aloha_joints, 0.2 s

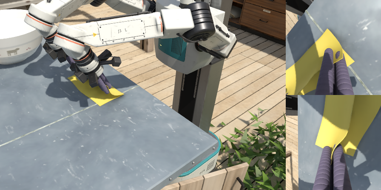R joints 122 -1 47 44 31 -141 119, 639 -17 50, -44 0 -90, 45 87 -22, 8. L joints 126 17 46 60 20 -139 51, 633 180 49, -44 0 -90, 45 87 -22, 8. Torso joints 609. Camera 1073 883 613, -53 -61 -58, -77 64 3
[2.205, 0.305, 0.802, 1.039, 0.347, -2.422, 0.884, 0.07, 2.121, -0.025, 0.821, 0.772, 0.540, -2.462, 2.071, 0.07, 0.609]

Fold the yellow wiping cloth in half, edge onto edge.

[2.187, 0.325, 0.818, 1.073, 0.281, -2.362, 0.856, 0.00, 2.111, -0.006, 0.830, 0.817, 0.468, -2.386, 2.026, 0.00, 0.610]
